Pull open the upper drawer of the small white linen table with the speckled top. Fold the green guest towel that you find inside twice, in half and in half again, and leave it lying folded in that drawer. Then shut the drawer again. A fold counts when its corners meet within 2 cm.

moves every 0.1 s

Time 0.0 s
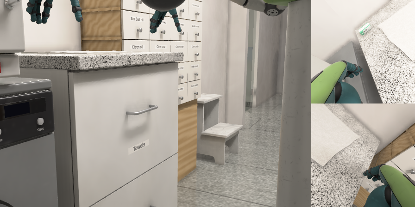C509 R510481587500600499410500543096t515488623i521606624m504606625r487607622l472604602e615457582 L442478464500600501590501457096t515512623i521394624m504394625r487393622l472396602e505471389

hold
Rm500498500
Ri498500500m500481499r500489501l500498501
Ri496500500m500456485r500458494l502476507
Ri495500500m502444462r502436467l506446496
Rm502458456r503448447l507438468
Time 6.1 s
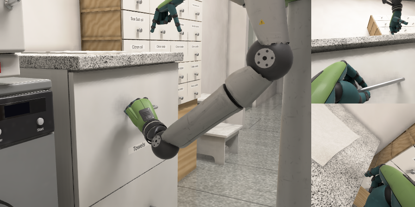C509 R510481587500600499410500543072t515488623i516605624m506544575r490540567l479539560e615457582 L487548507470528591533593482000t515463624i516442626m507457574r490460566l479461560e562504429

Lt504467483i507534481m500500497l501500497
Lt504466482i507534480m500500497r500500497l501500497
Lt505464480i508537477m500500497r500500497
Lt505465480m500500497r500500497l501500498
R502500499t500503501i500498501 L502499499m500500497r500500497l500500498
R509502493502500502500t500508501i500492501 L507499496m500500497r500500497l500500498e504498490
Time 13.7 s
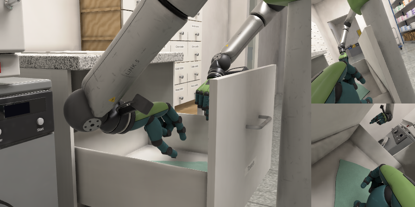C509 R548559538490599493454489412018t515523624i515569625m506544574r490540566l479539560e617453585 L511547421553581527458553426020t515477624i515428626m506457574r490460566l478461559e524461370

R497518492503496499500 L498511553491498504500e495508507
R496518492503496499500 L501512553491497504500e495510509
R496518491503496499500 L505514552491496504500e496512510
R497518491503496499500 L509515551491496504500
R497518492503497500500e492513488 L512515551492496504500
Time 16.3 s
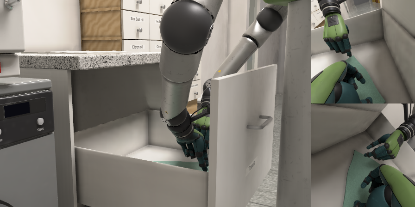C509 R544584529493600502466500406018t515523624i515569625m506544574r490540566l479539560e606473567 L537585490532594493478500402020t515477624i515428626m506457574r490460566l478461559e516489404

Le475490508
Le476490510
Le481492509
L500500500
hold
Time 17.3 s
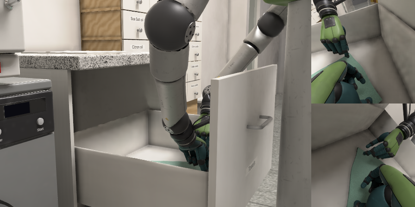C509 R544591529493600502467499405018t515523624i515569625m506544574r490540566l479539560e606478562 L539592489532595492476500403020t515477624i515428626m506457574r490460566l478461559e508488410

R499522502 L507519498500502500500
R500517501 L504512498
R500512501501500500500 L502507499
R500506500 L501504499
R500503501 L501502500
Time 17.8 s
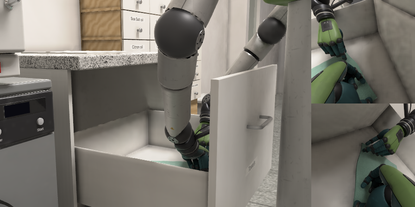C509 R544598530493600502468500405018t515524624i515569625m506544574r490540566l479539560e604484552 L541597488532594492475500403020t515477624i515428626m506457574r490460566l478461559e513491412

L501502500i500501499
R500502500
Ri500501500 L500501500
Rt499500501 Lt500497499i500505499
Lt501488498i501513498m500500497r500500498l500500498
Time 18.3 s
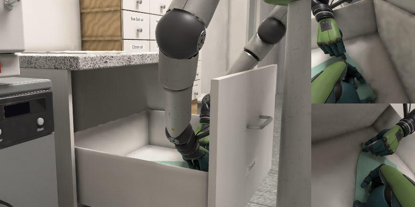C509 R544598530493600502468500405018t516524624i515570625m506544574r490540566l479539560e603485551 L541598488532594492475500403017t515475624i516431625m506456574r490460566l478461559e513492412

Rt499503500i500498500r500500499 Lt502480495i503521494r500500497
Rt500508498i501493499m500500498r500500498l500500498 Lt502479494i503520493m500500497l501500497
Rt500510497i501491498m500500497r500500497l501500497 Lt501490497i501509497m500500497r500500497
Rt500506499i500494499m500500497r500500497 Lt498517504i497482505m500500502r500500502l500500502
Rt500501500i500499500m500500497r500500497l501500497 L500501500m500500502r500500502l500501502
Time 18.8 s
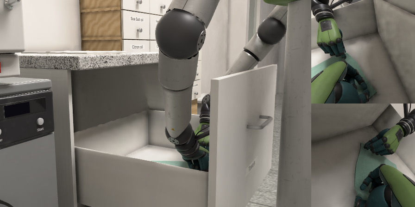C509 R544598530493600502468500405007t515532623i516563624m506544571r490540563l479540557e603485551 L541598488532595492475500403003t516466622i517440623m506457571r490460563l479461557e513492412

Rt500498501m500500497r500500497 L501503500r500499503l500500502
R501502500t500497501i500502501m500500497r500501498 L502504500t500506501m500500502r500500502l500500502
Ri499502501m500500499 L501502500i499496501l500500501
Rm500500501r500501501l500500501
Rm500500502 Li499495501
Rm500500502r500500502l500500502 Li499494501
Rm500500502
Rm500500502r500499502 Li499493501
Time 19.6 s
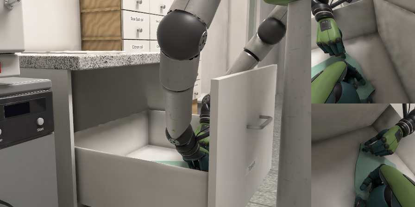C509 R544598530493600502468500405007t515531623i516563624m506544570r490541563l479540557e603485551 L541598488532595492475500403017t515477624i515432625m506457574r490460566l478461559e514492413

R500502500t501506499i501494499r500500501 Lt500495500i499502501
R500502499t502519494i503482494m500500499r500500499l500500499 L501502501
R500502498t504532486i506470485m500500497r500500497l500500498 L501502502i500503500
R500501497t504531485i506471484r500500497 L501502502t500496500i501505500
R500501497m500500497r500500497l501501498 Lt500496500i501505500
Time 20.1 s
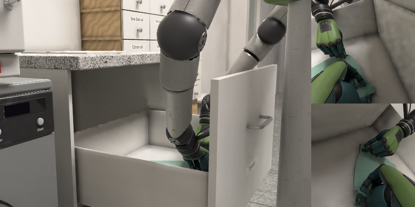C509 R544599529493600502468500405000t516539622i517555622m506544569r490541561l478540556e603485551 L542598489532595492475501403009t515471624i516437625m506457574r490460566l478461559e514492413

R500502498t504529485m500500497r500500497l501501498 L501502501t500496500i500504500
R499502497t504530484i506471484m500500497l501501498 L501502501t500496500i500505500
Rt504531484m500500497r500501497l500500498 L501502501t500496500i500505500
R500502497i506470483m500500497l500500498 L501502501t500496500
R500502497t504532483i506470482 L501502501t500496500i501505500
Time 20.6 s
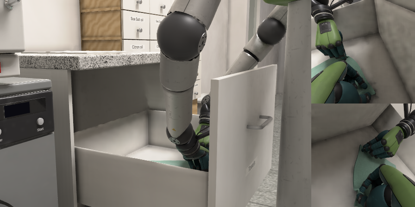C509 R543599528493600502468500405000t516539622i517555623m507544564r490541557l479541552e603485550 L542598491532594492475501403001t515466624i516443626m506457574r490460566l478461559e514493414

Rt504533483i506469482m500501498r499501499l500501499 Lt500495500i501505500
R500501498r499501499l500501499 L501502500t499495500i500505500
Ri506469482 L501503499t499494500i500506499
R501502499i506468481r500501499 Lt500493499i501507498
Rt504534482 Lt501490497i502509497
Lt503475490i505525489m500500498r500500498l501500498
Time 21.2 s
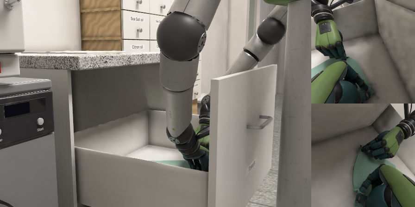C509 R543598528493600503468500405000t516539623i517554624m507545563r490543556l478542551e603485550 L542598491532594492475500403000t515463625i517447626m506457574r490460566l478461559e514493414

L501502499t505462480i508537478m500500497r500500497
Lt506458476i509541473m500500497l501499497
Ri507467480 Li509540474m500500497r500500497
Lm500500497r500500497l501500497
Lm500500497r500500497l500500498
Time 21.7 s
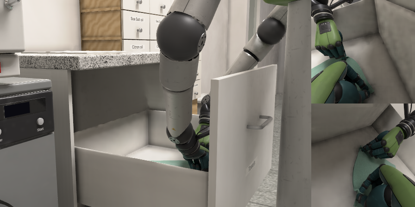C509 R543598528493600502468500405000t516539623i516554624m507545563r490543556l478542551e603485550 L542598491532595492475500403000t515461625i517448626m506456569r490460561l479460555e514493414

Rt505535481 Lm500500497r500500497l500500498
Lm500500497r500500497l500500498
Lm500500497l500499498
Lm500500497r500499498l500499498
hold
Lm500499498l500499499
Lr499499499l500499499
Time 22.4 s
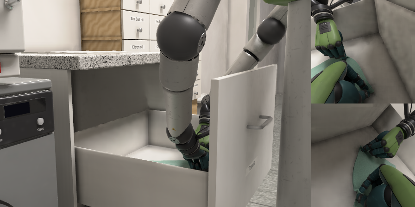C509 R543598528493600502468500405000t516539623i516554624m507545563r490543556l478542551e603485550 L542598491532595492475500403000t515461625i517448626m506456564r491459557l479459552e514493414

R500499498 L499499499500502501500
R499488495500503499500 L494489497501505502500r499499499
R498475491499507498500 L488477494501509502500r500498499
R497465489499510498500 L484467493501512502500t511467481
R497461487499511498500e500469535 L482463493501514502500t510478487i504517486
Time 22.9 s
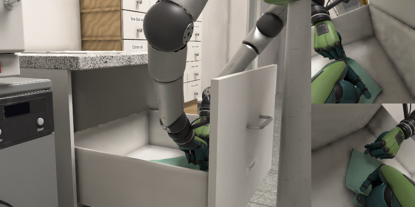C509 R542589524496600503459501409000t515539623i516555624m507545563r490543556l478542551e604477562 L537589489527596490463500407000t509444616i520469616m506454563r490457556l478458551e506487411

R498459486498511498500e499468530 L481462492501515502500t510479488i504516487
R498458486498511498500e494466525 L482461492501515502500i503515489
R498458487499511498500e484459521 L485461492501514502500
R499458487498511498500e469447513 L487459493502514502500t509485492i503510492m500501500
R501458488497509498500 L490459493502513502500t508490495i503507495m500499498r500499498l500499498
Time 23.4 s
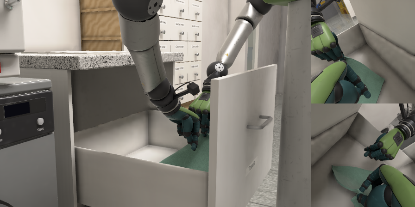C509 R542566517499600501442500419000t515539623i516554624m507545563r490543556l478542551e596454574 L528567484519597486439500421000t509443616i520468617m506454563r490457556l478458551e492472406

R503457490497507497500 L492457493502510503500t507497499i502500500
R504459492498503496500 L497457493502505504500t506503502i500494504m500499498r499499498
R505459493498501496500 L500457493503502504500t505511504i499487506m500499498r499499498l500499498
R505458493497500497500 L503458494504500503500t505512505i500486506m500502500r500500501l500501501
R506460494497500497500 L505459495504500503500i500489504m500503504r500502504l501502504
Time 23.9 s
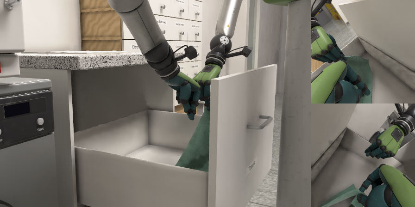C509 R544543513504600497436500423000t515540623i516555624m507545563r490543556l478542551e583426574 L526543480510599490432500427000t509450619i519460622m506453561r490456554l478457549e485455398

R506464496498500497500 L507463496503500503500i500491503m500503506r500502505l501502505
R505469497498500497500 L507468496503500503500t504506503r500502505l501501504
R504475497 L505475497502500502500i501492502m500501503l501501503
R502485498499499498500 L503485498501500501500m500500502r500500502
R498503501 L499503501501500501500t504506502m500500502
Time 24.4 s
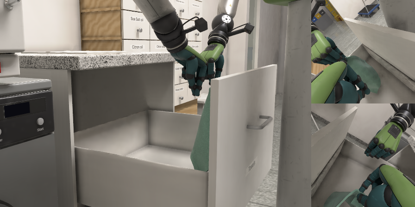C509 R547527511508599494437501423000t515540623i516555624m507545563r490543556l478542551e585412576 L529528478505600495432499427000t509453621i520458622m506456567r490459560l479460555e482444394

R495520504499500500500 L495519503i501491503m500500502r500500502l500500501
R492529505 L492528505t503505502m500500502l500500501
R490531505 L490531506t503504502i501492503m500500501
R489531507501500501500 L488531506501500501500r500500499
R487530508502500502500 L487531507502500502500i501493502m500500499r500500499
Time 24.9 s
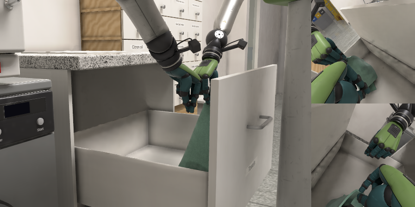C509 R543540513509599493437500422000t515540623i516555624m507545563r490543556l478542551e589430578 L525540481504600495432500427000t509454621i520457623m506456570r490459562l478460556e484453397

R485529508503500503500 L486530508502500503500t502504501
R485529508503500503500 L485529508503500503500i501494502
R485529509503500503500 L484528508503500503500
R484529509502501503500 L484528509503500503500
R484528509502501503500 L484528509502500503500i501494502l501500499
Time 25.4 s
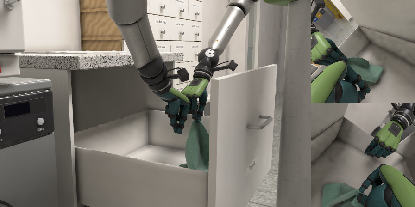C509 R534558518504600497437500423000t515540623i516555624m507545563r490543556l478542551e591448574 L516558486499600501432500427000t509455621i521456623m506456569r490459561l478460556e487463401

R485529509503500503500 L484528509502500503500
R486527508503500503500 L486527508502500502500
R487525507502500503500 L487525507502500502500
R490520506502500503500 L489519506502500502500
R493515505 L492514504502500502500
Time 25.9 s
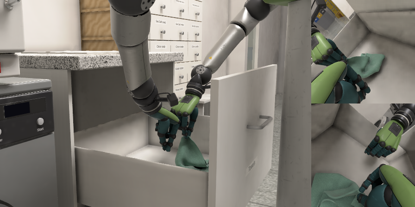C509 R527572522499600501437500423000t515540623i516555624m507545563r490543556l478542551e594464567 L508572490496600504432500427000t509455621i521456624m506456569r490459561l479460555e491472407

R496507503 L496507502
hold
hold
hold
hold
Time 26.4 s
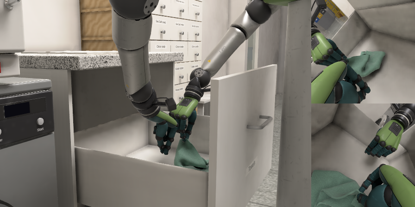C509 R525574523498600502437500423000t515540623i516555624m507545563r490543556l478542551e595466565 L507574491494600505432500427000t509455621i521456624m506456569r490459561l479460555e492473408

hold
hold
hold
hold
hold
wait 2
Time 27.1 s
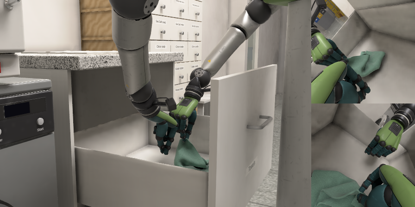C509 R525574523498600502437500423000t515540623i516555624m507545563r490543556l478542551e595466565 L507574491494600505432500427000t509455621i521456624m506456569r490459561l479460555e492473408

R501487496499500499500 L499495493499498500500t502505501i502493502
R502473493499499499500e494476514 L498489486497496499500t502514503i501485504m500500502r500500502l500500502
R502465490499499498500e495472516 L497486482496495499500t501524503i500473504m500500505
R503463488498499497500e496473514 L496484479496494499500t502522501i499472502m500500505
R502463486497498497500e496475511 L496484478497494499500t502514500i498480499r500500502l500500502
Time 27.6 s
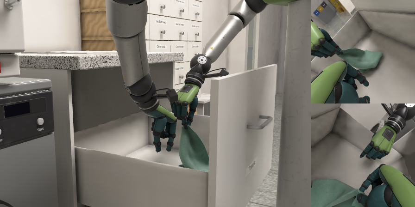C509 R527560519501600500438500422000t515540623i516555624m507545563r490543556l478542551e592455572 L506568483495600500437497422016t511476624i521434628m506456573r490459563l479460557e489465402

R501463484497498497500e497477509 L496484477496494499500i497492498r500500502
R501464482498499497500e497481507 L497485477496494499500t502501500l500500502
R501465480498499497500e499484506 L496485477496494499500i498501500r500501501
R500466478498499498500e500489504 L496485477496493498500i498501500r500501501l500501501
R500467478498498498500e499492503 L496486477496493498500t501499501i498501500r500501501
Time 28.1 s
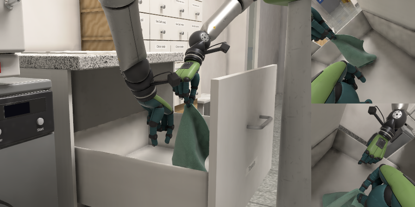C509 R528542510505600496440500420000t515540623i516555624m507545563r490543556l478542551e591444575 L504560471497600493446492416025t513481623i518426626m506456574r490459565l478460559e485452394

R500469476498498498500e494489500 L496488478496494498500
R499469475499499498500e488484497 L496489480496494499500t501499501
R498472475499499498500e486483494 L497490482497495499500i499501499
R498476477498498498500 L497492483497495499500t501499500
R499479480498499498500e493495495 L497493486497496499500
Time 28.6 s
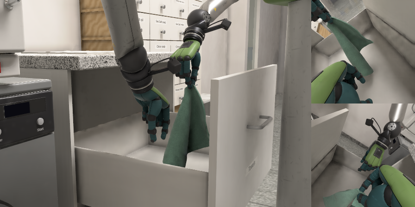C509 R527524495509599494442500418000t515540623i516555624m507545563r490543556l478542551e586436574 L502553459502599486457488411023t514480624i516427625m506456574r490460566l478461560e483440391

R499482483499499498500e497502497 L498494488498497499500
R499486486e499506497 L499495490498497499500
R499490490499500499500e500505498 L498496493499498499500
R500495495e500502499 L499498496
Re500501500
